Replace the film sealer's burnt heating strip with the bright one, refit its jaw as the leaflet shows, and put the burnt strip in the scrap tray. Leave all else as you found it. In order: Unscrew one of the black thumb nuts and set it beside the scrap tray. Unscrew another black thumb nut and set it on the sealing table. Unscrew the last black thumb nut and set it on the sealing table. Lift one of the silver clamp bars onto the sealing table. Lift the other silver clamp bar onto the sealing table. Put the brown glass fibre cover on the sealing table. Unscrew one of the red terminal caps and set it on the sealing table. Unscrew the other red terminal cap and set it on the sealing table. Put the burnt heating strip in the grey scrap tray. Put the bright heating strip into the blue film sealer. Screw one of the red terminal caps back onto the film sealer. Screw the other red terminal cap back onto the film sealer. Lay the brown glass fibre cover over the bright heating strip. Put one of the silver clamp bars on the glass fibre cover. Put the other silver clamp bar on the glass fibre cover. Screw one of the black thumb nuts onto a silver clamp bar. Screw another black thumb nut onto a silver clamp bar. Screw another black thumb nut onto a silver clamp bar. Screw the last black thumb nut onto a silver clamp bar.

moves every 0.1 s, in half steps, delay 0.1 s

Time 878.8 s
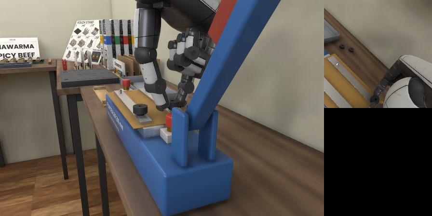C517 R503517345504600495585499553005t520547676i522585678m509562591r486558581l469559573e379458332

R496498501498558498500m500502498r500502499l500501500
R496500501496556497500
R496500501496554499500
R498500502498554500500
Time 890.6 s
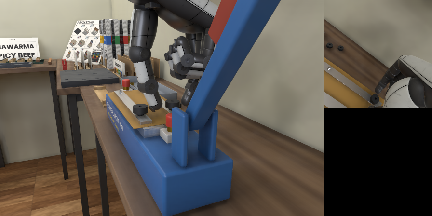C517 R503517345505600493589499546018t521539677i521595678m509562605r486557594l470556584e374458332

R500500500502434500500
R500500498504430501500
R500500498504424503500
R500498500502422502500
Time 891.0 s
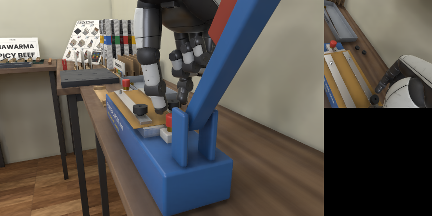C517 R503517344508600497556498583018t521539677i521595678m509562605r486557594l470556584e386459330

R500500500502424502500
R500500500501436504500
R500500500501452504500
R498500500501476504500
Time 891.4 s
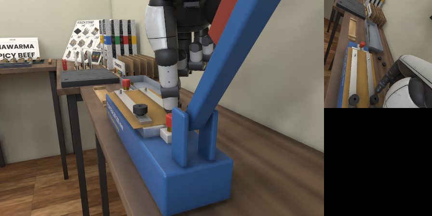C517 R504517342509600501508498600018t521539677i521595678m509562605r486557594l470556584e403464327

R498500500
hold
hold
Rt500506500i500494500
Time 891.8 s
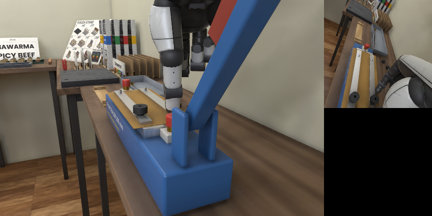C517 R504517342507600502502498600018t521539677i521595678m509562605r486557594l470556584e408466327

Rt500507500
Rt500507500i500493500
Rt500506500i501493500
Rt500501499i501493499
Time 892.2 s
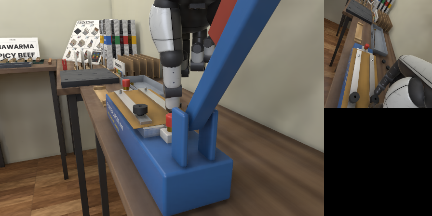C517 R504517342507600502502498600008t521546677i522588679m509562605r486557594l470556584e408466326

Rt500504499i500496499
Rt501508497i501493497m500500498r500500498l500500498
Rt501512497i502490497m500499495r500500496l500500496
R498498500500508500500t501512497r500500496l501501496
R498498500500526500500m500500495r500500496l501501496
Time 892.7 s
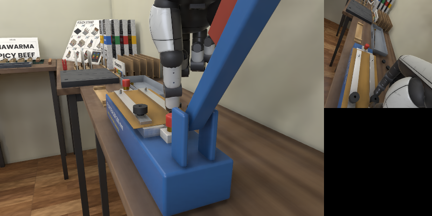C517 R504517342507600502502498600006t521547677i522586678m509562603r486557591l470556582e408466327

R498498502500548500500m500500495r500500496l501501497
R496498501498568498500i501490497m500500496r500501496l500501497
R496498501498578498500m500500496r500501496l500501497
R496498499501578496500t503511497m500500496r500501496l500501497
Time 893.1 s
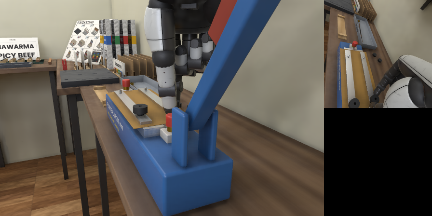C517 R503517343506600499534499594005t520547677i523586678m509562597r486558586l470557577e398462328

R498498500501574496500m500500496r499501496l500501497
R498498500499570496500m500501496r499501497l500501497
R498498500499566496500
R498498500499560496500t504510497m500502498r500502498l500501499
